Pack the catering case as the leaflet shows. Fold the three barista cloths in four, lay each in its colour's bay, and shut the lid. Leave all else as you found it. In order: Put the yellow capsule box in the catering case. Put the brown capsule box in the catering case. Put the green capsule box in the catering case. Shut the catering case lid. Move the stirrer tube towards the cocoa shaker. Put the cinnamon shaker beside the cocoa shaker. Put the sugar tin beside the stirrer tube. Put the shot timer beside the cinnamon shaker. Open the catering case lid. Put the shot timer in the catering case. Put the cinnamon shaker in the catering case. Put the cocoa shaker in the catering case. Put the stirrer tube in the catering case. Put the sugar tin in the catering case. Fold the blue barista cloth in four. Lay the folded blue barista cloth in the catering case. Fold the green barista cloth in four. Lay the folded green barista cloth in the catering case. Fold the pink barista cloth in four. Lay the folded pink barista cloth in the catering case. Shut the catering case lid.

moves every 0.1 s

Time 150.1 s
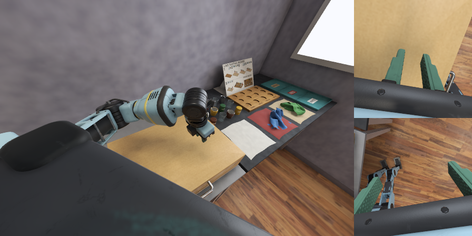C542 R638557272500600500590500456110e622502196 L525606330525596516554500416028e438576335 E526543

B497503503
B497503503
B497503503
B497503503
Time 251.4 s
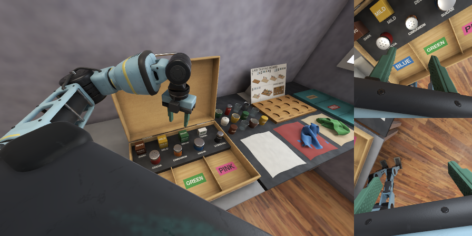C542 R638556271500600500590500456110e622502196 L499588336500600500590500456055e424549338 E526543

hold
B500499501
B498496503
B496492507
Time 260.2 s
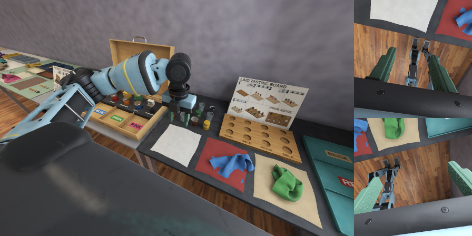C542 R638556271500600500590500456110e622502196 L499588336500600500590500456055e423549338 E526543

B505476506
B505478506
B504480505
B504481504
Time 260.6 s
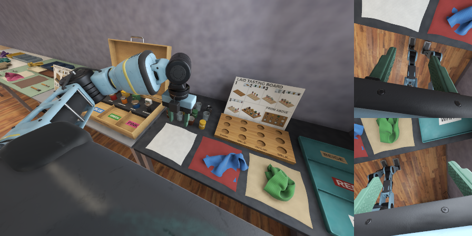C542 R638556271500600500590500456110e623502196 L499588336500600500590500456055e424549337 E526543

B503483504
B503484504
B503486504
B503487503
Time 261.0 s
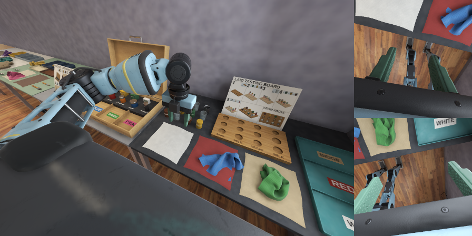C542 R638556271500600500590500456110e622502196 L499588336500600500590500456055e424549338 E526543

B502489503
B502491502
B501492502
B501494501
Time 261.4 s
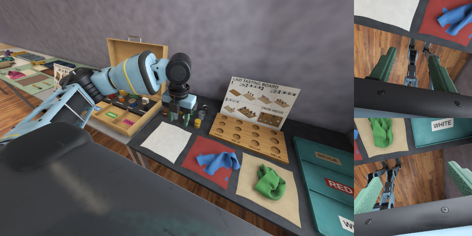C542 R638556271500600500590500456110e622502196 L499588336500600500590500456055e424549338 E526543

B501496501
B501497501
hold
hold
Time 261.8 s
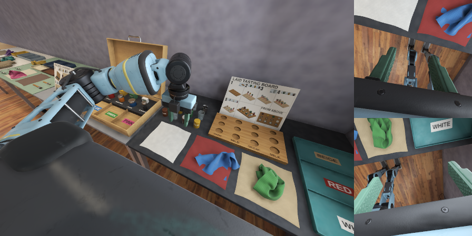C542 R638556271500600500590500456110e622502196 L499588336500600500590500456055e424549338 E526543

hold
R500501500 L500501500
R501508502499500500500e503506503 L500508500499500501500e502514504
R501518503498500501500e508516505 L501518501498500501500e505531509
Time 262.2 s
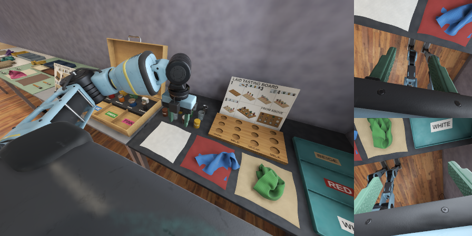C542 R638557271500600500590500456110e623502196 L499588336500600500590500456055e424551338 E526543

R501526502498500501500e512527504 L501527501498500501500e506543513
R501526501e511531499 L500526500e505544512
R500524499e509530498 L499524499e505540511
R499520498e507529497 L500520499e505535510
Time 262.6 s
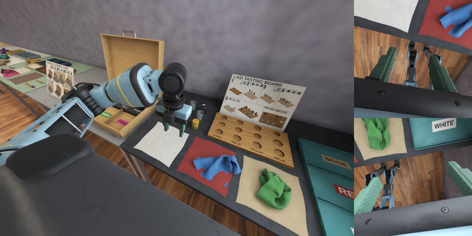C542 R633560262499600498590500456110e622505186 L494592326499600497590500456055e421560332 E526543

R499519499e506529498 L500519500e506533509
R500517499e505527498 L500517500e506531508
R500515499501500500500e503525498 L500515500501500500500e506529507
R499515499e502525497 L500515500e506528506
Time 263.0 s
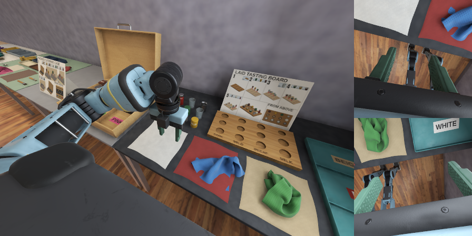C543 R630557254499600499590500456110e621506178 L491588318499600498590500456055e420562329 E526543

R499513498e502524498 L500513500501500499500e505525506
R500507499501500499500e500518498 L500507500501500499500e504517506
R500501499 L500501500
hold
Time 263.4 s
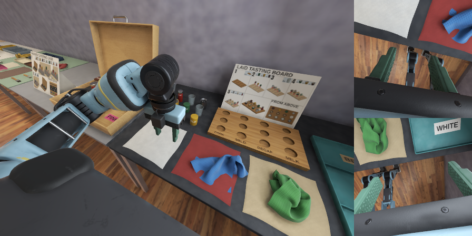C543 R628552250500600500590500457110e619505174 L489583315500600500590500456055e420562327 E526543

L500500500500500500500
hold
hold
E495502
